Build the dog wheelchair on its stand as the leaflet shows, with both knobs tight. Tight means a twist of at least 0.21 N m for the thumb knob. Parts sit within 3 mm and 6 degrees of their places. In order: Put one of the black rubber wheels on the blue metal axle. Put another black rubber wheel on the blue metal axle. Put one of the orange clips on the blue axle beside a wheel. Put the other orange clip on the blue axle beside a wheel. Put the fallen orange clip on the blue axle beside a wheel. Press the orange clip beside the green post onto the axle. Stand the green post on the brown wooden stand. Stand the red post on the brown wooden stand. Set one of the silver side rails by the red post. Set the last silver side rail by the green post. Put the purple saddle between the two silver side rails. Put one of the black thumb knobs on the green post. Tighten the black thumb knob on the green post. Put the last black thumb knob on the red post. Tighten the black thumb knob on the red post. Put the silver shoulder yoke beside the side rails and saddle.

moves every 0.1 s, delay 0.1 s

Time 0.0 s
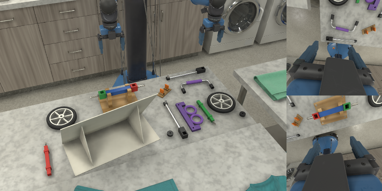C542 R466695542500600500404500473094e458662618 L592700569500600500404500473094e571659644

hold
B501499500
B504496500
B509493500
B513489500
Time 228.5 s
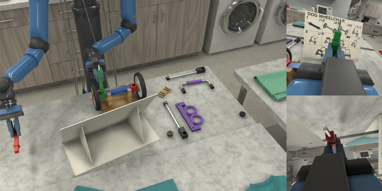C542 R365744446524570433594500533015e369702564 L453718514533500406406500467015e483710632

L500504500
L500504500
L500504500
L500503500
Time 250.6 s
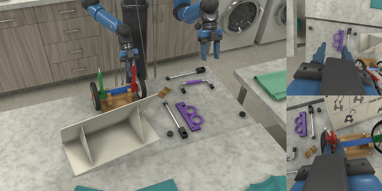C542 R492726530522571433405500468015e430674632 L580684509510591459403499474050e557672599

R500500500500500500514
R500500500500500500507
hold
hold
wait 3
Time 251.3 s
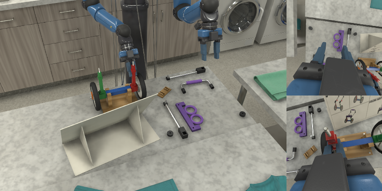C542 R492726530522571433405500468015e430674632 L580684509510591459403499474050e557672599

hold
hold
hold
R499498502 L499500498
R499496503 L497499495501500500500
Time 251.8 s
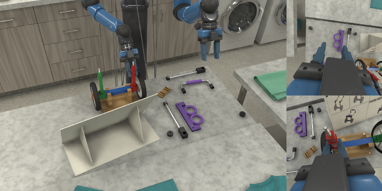C542 R492726530522571433405500468022e430674632 L580684508510591459403499474050e557672599

R498494505 L494499492503499501500
R497492507 L491500488504499501500
R496490509 L489499485505500501500
R496488511 L489499483505499502500
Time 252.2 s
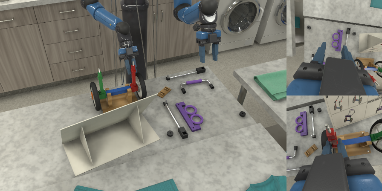C542 R491723533522571433405500468022e428674634 L577684504509593463404499473050e557670595

R495487511 L489499483505499502500
R494486510 L488499483505499501503
R492483508 L488499483505499501500
R489480507 L488500483506499502500
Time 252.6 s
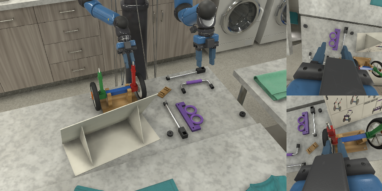C542 R489717538522571433405500468022e424672638 L571684496508595471404499471050e556666585

R486477504500501500500 L489500483506499502500
R484475501499501500504 L488499483505499502503
R480474497498502500500 L488499482505500502495
R476473494497503500503 L488499482505500501500
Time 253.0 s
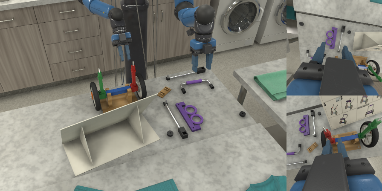C542 R482706539522570432405500469023e422670643 L566684489505598480405499470053e555660575

R473473490496504499500 L488499483505499501500
R471473488495506499500 L489499483505499502500
R468473486494507499500 L489499483505499502500
R467473484493506499500 L489499483505499502500
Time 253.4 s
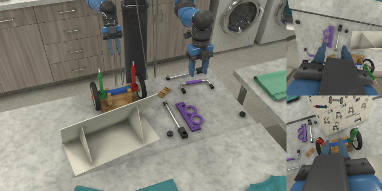C542 R470694535517565426403499476026e426669649 L561684481503599488405499469048e554652565

R466473484493506499505 L489499483505499502500
R466473484493507499504 L489498483505499501503
R466475483494508499500 L489498485504499501500
R465478482495508499506 L490498488503500501500
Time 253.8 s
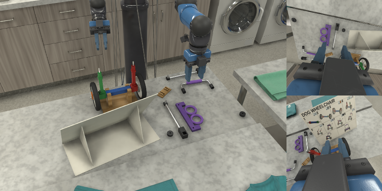C542 R455682527511557419401499486031e436669652 L556684473501600496406500467048e553641555

R464482481495508499500 L493499491502500501500
R463485481496509500503 L496500494502499501495
R461488481497509501500
R460490481497509500500
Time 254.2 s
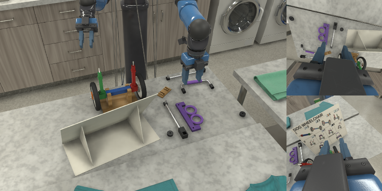C542 R438675519501552414400500499033e444672645 L553684470500600501406500466050e552633549

R460491480497510500500 L500499500
R460491480497510501504
R460490480497510501500
R460490480497510501500
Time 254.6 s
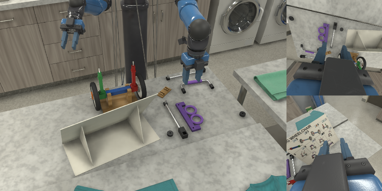C542 R420671510488547413401499513037e447675633 L553683470500600500406500466046e552632549

R461491480498510500500
R462491480498510500500
R466492483498509501500
R472493487498507501503
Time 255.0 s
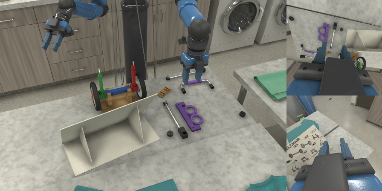C542 R403667501475544414404500527037e443676620 L553684470500600500406500466046e552632549

R481494491498505500500
R488496494499503500500
hold
R499500500
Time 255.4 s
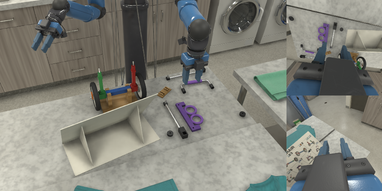C542 R395665497470543415406500533039e441676613 L553684470500600500406500466046e552632549

hold
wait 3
L500501500
R500503500e500504501 L500503500e500504500
R500508500e500508501 L500507500e500509500
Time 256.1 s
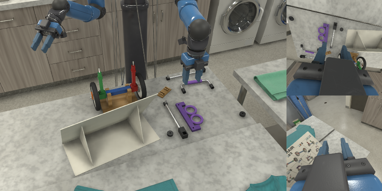C542 R395665497470543415406500533040e441676613 L553684470500600500406500466046e552632549

R500512501e500513500 L500512501e500513500
R500515500e500516500 L500516500e500517500
R500519500e500519500 L500519500e500520500
R500522500e501520502 L500522500e500521500
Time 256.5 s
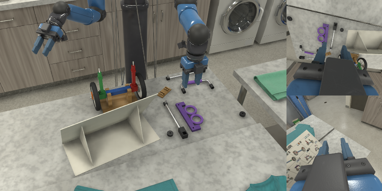C542 R395670497470543415406500533040e441682613 L553689470500600500406500466046e551638549

R500526500e501520503 L500525500e500521501
R500523500e501520502 L500522500e500521500
R500520501e500520501 L500521501e500521500
R500519501e500520501 L500520500e500521500
